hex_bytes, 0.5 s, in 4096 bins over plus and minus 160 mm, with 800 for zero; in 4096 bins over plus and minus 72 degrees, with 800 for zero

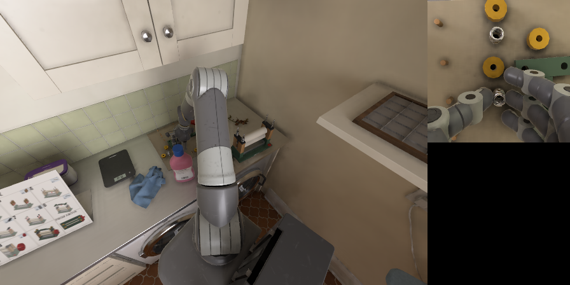R -213 822 672, -26 97 -3, -44 -9 89, 13, tips 0 -19 176, 30 15 178, 0 18 178, -30 15 178. Base. Head -49 49. Camera 861, 0 76 65, 100 0 0

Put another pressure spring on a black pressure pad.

81A80D792800800800FFF8008AD7C48007937D78007717D78007937DA800800800800800
